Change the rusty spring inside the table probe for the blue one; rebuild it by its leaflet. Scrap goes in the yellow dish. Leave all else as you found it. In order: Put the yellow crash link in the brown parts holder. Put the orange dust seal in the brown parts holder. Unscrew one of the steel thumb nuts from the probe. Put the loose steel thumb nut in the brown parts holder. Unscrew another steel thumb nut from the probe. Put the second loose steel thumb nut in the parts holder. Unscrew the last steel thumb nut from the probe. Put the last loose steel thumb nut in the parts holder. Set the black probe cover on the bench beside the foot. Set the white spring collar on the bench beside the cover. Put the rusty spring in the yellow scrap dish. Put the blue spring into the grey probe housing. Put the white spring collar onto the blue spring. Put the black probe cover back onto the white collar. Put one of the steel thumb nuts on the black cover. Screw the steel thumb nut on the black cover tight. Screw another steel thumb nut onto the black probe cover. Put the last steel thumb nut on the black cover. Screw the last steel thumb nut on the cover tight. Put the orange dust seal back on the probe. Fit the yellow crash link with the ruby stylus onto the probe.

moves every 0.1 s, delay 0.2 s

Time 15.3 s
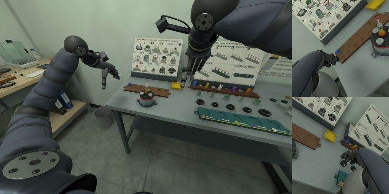C539 R538544336500600500541500591096t515488623i521606624m504606625r487607622l472604602e594515270 L451568368500600500459500409096t515512623i521394624m504394625r487393622l472396602e391571310

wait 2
Li501500500r500511501l500502501
Li502500500m501500500r500542494l502524507
Li502500500m502500500r502563467l506554496
Lr503551448l507561468
Lr502523457l505538455
Ll501511465
Ll500500486
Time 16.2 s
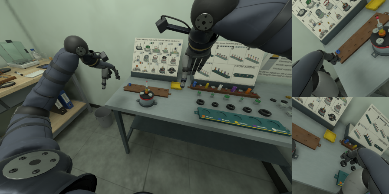C539 R538544336500600500541500591096t515488623i521606624m504606625r487607622l472604602e593515270 L451568368500600500459500409096t515512623i523394624m506394625r489457590l477451597e391571310

Lt500499500i501502501m500501500r500499495l500499494
R505500495500499500500 L506496501500499500500t500491501i500512501m500509500
R513500487500497500500 L517490504500498500500t500489501i500514501m500512500
R517500484500497500500 L530484507500497500500t500485501i500511500m500512500e523491524
R516500486500497500500 L540481508500496500500t500487500i500510499m500512500e527479527
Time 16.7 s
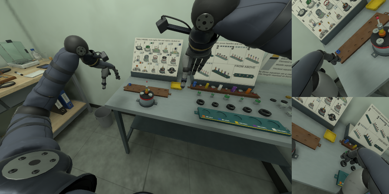C539 R539544336500600500540500591096t515488623i521606624m504606625r487607622l472604602e595515269 L452567369500600500460500408096t515510624i524399626m506396625r490460567l478461561e393571311

R509500491 L544483509500495500500t500487500i500511500m500512500e529478526
L545489510500495500500t500486500i500512500m501512500e533481525
L546495511501496500500t500487500i500512500m501512500e534485522
L547498512501496500500t500490500i500512500m500512500
L545499510500496500500t500491500i500511500m500512500
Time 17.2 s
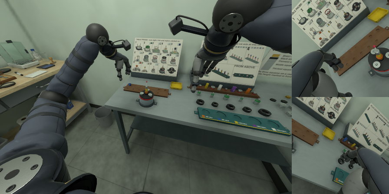C539 R544544330500600500537500593096t515488623i521606624m504606625r487607622l472604602e601516265 L472559374500600499467500406055t515488624i523419625m506417625r490460566l478461560e408563326

L540500508500496500500t500493500i500505500m500505500
L530500506501496500500t500497500i500503500m500505500
L520500505t500501500m500501500
L510500503t501492498i500506499m500506498r500500499l501500499
Lt500499500i500501500m500501500r501500500
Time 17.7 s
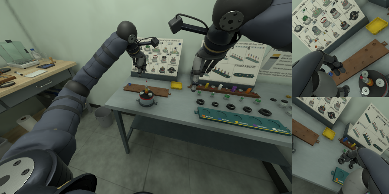C539 R544544330500600500537500593096t515488623i521606624m504606625r487607622l472604602e601516264 L494558379499600500474499403028t515475624i523432625m506431625r490460566l478461560e427559335

Lt500491498i500504499m500504499r500500499
Lt499502501i500497501m500499501r500500501
Li500498500
L504504496t500504501e497499499
L509510491m500499500e496497499
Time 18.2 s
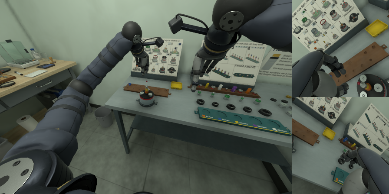C539 R544544330500600500537500593096t515488623i521606624m504606625r487607622l472604602e601516264 L497558380500600500474500403019t515469623i523436625m506435625r490460566l479461559e430559335

L510516489e493502498
L507522491
L504525495500500499500
L501527498
L500526499
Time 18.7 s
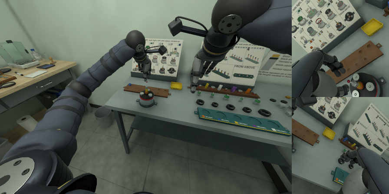C539 R544545330500600500537500593096t515488623i521606624m504606625r487607622l472604602e601517265 L500566376500600501474500403025t515473624i523434625m507433625r490460567l479461559e428560335

L500525500
L500521500
L500516500
L500512499
L500510499
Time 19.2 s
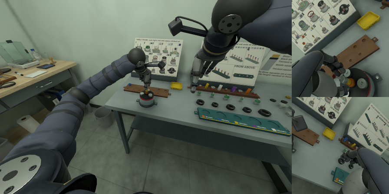C539 R544545330500600500537500593096t515488623i521606624m504606625r487607622l472604602e602517265 L501579375501600500474501403025t515473624i523434625m507433625r490460567l479461559e424568333

L500507500
hold
hold
Lt500499500m500501500
Lt500495500i500504500m500505500
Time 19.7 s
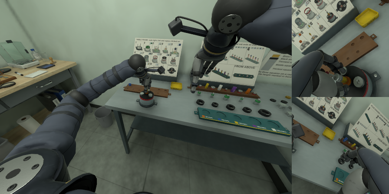C539 R544545330500600500537500593096t515488623i521606624m504606625r487607622l472604602e602517265 L501584375501600500474501403025t515473624i523434625m507433625r490460567l479461559e423570332

L499499500
Lt500495500i500504500m500505500
Lt500496500i500504500m500505500
Lt500496500i500504500m500505500
Lt500496500i500504500m500505500
Lt500495500i500504500m500501500
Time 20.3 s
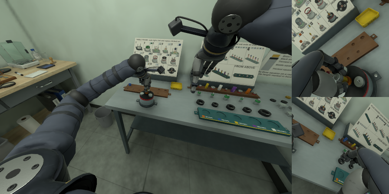C539 R544545330500600500537500593096t515488623i521606624m504606625r487607622l472604602e602517265 L500584375501600500474501403012t515467624i524439625m507441625r490460567l479461559e423570332

Lt500500499i500504500
Lt500498499i500501500m500502499
Lt500491497i499503499m499506498r500500498
Lt501482494i499506497m499509496r500500497l500500498
Lt502480493i498508497m499510496
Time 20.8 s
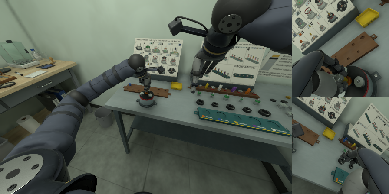C539 R544545330500600500537500593096t515488623i521606624m504606625r487607622l472604602e602517265 L500584375501600500474501403009t515466624i524443626m507442626r490460567l479461559e423570332

Lt502481493m500510495r500500497l501500497
Li498508497r500500497
Lt502481493i498509496r500500497l501499498
L500498500r500500497l500500498
L500496500t502480492r500500497l500500498
L500495500m499511495l500500498
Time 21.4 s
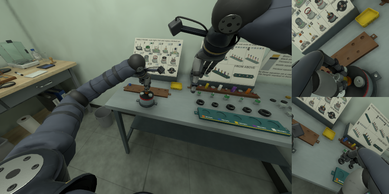C539 R544545330500600500537500593096t515488623i521606624m504606625r487607622l472604602e602517265 L500584375501600500474501403005t515463624i523443625m507443625r490460562l479461555e423570332

L500494500t502479492r500499497l500499498
L500492499500500500500
L500492499
L501497499r499499499l500499499
hold
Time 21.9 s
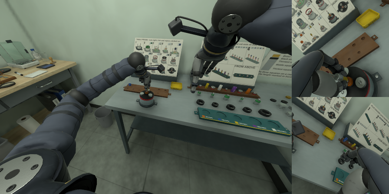C539 R544545330500600500537500593096t515488623i521606624m504606625r487607622l472604602e602517264 L500581375501600500474500403005t515463624i523443625m507443626r490459558l479460552e424569332

L500501500
Lr500498499l500499499
hold
hold
L506494505
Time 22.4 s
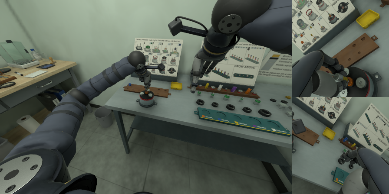C539 R544545330500600500537500593096t515488623i521606624m504606625r487607622l472604602e602517265 L501581375500600500474500403005t516463624i523443625m507443626r490458556l478458551e424569332

L515490512
L527495522
L536504530e536495509
R501500500 L541508534e541494508
L542508535e545493506
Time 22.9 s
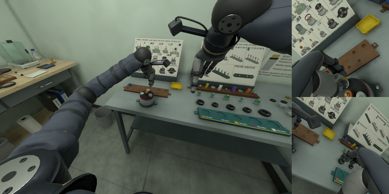C539 R544545330500600500537500593096t515488623i521606624m504606625r487607622l472604602e602517265 L509579382500600500474500403005t516463624i523443625m507443626r490457556l478458551e432567335

L541508534
L540510533
L536519530
L530528526
L519535516
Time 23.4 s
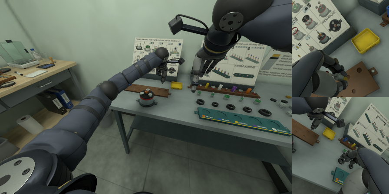C539 R544544330500600500537500593096t515488623i521606624m504606625r487607622l472604602e601516264 L530584401500600499474499403005t516463624i523443625m507443626r490457556l478458551e456562338

L509535508
L502528503t501480493m499512494
L500518500
L500508500
L500503500
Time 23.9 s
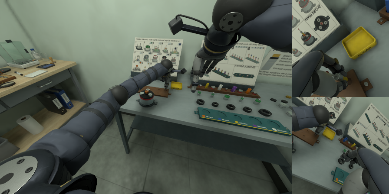C539 R544544330500600500537500593096t515488623i521606624m504606625r487607622l472604602e602516264 L537600407500600500474500403005t515463624i523443625m507443626r490457556l478458551e468567336

hold
hold
L499504500501500501500
L499508499501500502500
L500507499
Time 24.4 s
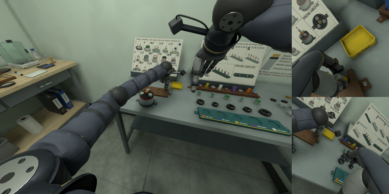C539 R544544330500600500537500593096t515488623i521606624m504606625r487607622l472604602e601516264 L537602407500600500474500403005t515463624i523443625m507443626r490457556l478458551e467569335

L501504500
L500502500
hold
hold
hold
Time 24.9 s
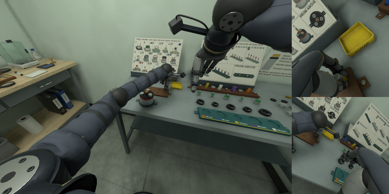C539 R544544330500600500537500593096t515488623i521606624m504606625r487607622l472604602e601516264 L537605407498600501474500403005t515463625i523443625m507443626r490457556l478458551e467570335

Lt500490496i499505498m499506497
Lt499500500i500501500m500501500
Lt500501500i500498500m500498500
Lt500502500i500497500m500497500
Lt500503500i500496500m500496500
Lt500508499i500492500m500492499r500501502l500501501
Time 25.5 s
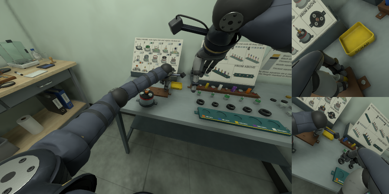C539 R544544330500600500537500593096t515488623i521606624m504606625r487607622l472604602e601516264 L537605407499600501474500403009t515465625i523441625m507441626r490457556l478458551e467570335

Lt500508499i500492500m500492499r500503503l501503503
Lt500506500i500495501r500501505l500501504
Li500498500m499498500r500501503l500501503
Lr500500502l501501506
L500495500r500500502
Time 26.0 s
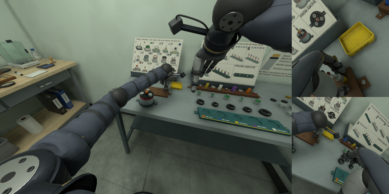C539 R544544330500600500537500593096t515488623i521606624m504606625r487607622l472604602e601516264 L537604407499600501474500403027t515474624i523432626m507432625r490459560l478460554e467570335

L500486500r500500502
L500477500r500500502e500485502
L500470499r500500502
L499469499499500499500r500500502
L500472500r500500502
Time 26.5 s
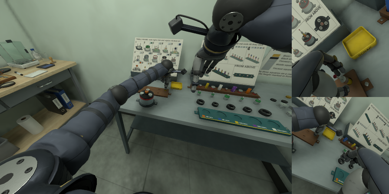C539 R544544330500600500537500593096t515488623i521606624m504606625r487607622l472604602e601516264 L537598407499600501474501403028t515475625i523432625m506432625r490459563l479461559e467567336

L500477500
L500484500r500501501
L500491500
hold
L500499500500500499500
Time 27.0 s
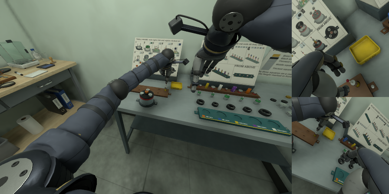C539 R544544330500600500537500593096t515488623i521606624m504606625r487607622l472604602e601516264 L537585407500600500474500403028t515475625i523432625m506432625r490460566l479461559e469559336

hold
hold
Lt500501500i500498501
Lt500509502i499489503m499507496
Lt500522502i496476502m499521477
Lt500531499i496469498m500523461
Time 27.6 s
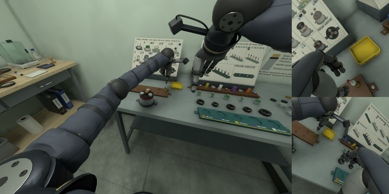C539 R544544330500600500537500593096t515488623i521606624m504606625r487607622l472604602e601516264 L537585407500600500474500403028t515475625i523432625m506432625r490460566l479461559e469559336

Lt500528497i494475496m501512461
Li495486496m501504474
Lm500500489
Lm500501495
hold
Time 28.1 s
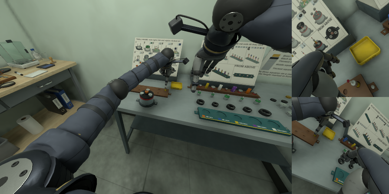C539 R544544330500600500537500593096t515488623i521606624m504606625r487607622l472604602e601516264 L537585407500600500474500403069t515510624i517396624m506455580r490460566l479461559e469559336

hold
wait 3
L493497493500498500500t500491501i499512502
L485493487500495500500t500484501i499519502
L480492485500493500500t500485501i500517502
L480491484500492500500t500488500i500513500
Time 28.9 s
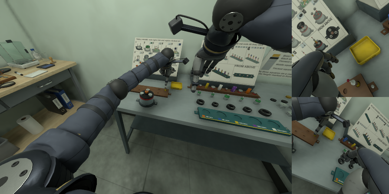C539 R544544330500600500537500593096t515488623i521606624m504606625r487607622l472604602e601516264 L536584406500600500475500403068t515510624i515397624m506456575r490460566l479461559e467560336

L480491483500492500500t500487500i500511500
L480492483499492501500t500487500i500511500
L480493483499492501500t500489500i500512500
L480494483499493500500t500491500i500506500e482499501
L479495483499493500500t500492500i500506500
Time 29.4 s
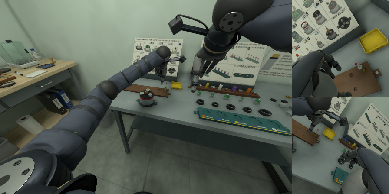C539 R544544330500600500537500593096t515488623i521606624m504606625r487607622l472604602e601516264 L525580397500600501489501401033t515487624i515422626m506456575r490460566l479461559e456562338

L478496484500492500500t501498499i501506499m500500499
L479497484500492501500t500499500i500503500m501500500
L479498483499493501500t500497499i500505499
L479498483499493500500t501488498i501511497m500500498r500499498l500499498
L478499484499492500500t500499500i500502500m499500500r500499500l500499500e480496498
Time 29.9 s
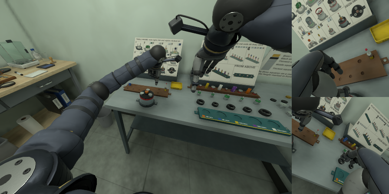C539 R544544330500600500537500593096t515488623i521606624m504606625r487607622l472604602e602516264 L514577388500600501504501400019t515478624i516432625m506457574r490460566l479461559e446563338

L479499484499492500500t500502501i500495501r500500501l500500501e479490498
L479499483500492500500i499493502e478490497
L481505484500492501500m500500501e481492497
L484512487499491501500e484493497
L491519493499494500500e487497497
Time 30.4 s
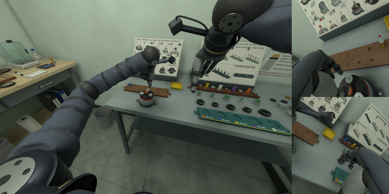C539 R544545330500600500537500593096t515488623i521606624m504606625r487607622l472604602e602517264 L503577379501600501518501402016t515475624i516432625m506457574r490460566l479461560e435561336

L497521498499497500500e491496498
L500519500e496499499
L501514500e497501499
L504508501e500500500
L505503501
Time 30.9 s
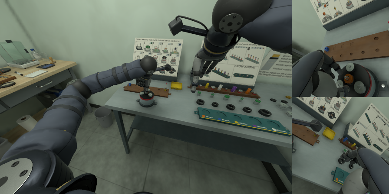C539 R544545330500600500537500593096t515488623i521606624m504606625r487607622l472604602e602516264 L498586375500600500527500404016t515476624i515432626m506457574r490460566l479461560e429559335

L504500501
hold
hold
hold
Lt500494500i500506500
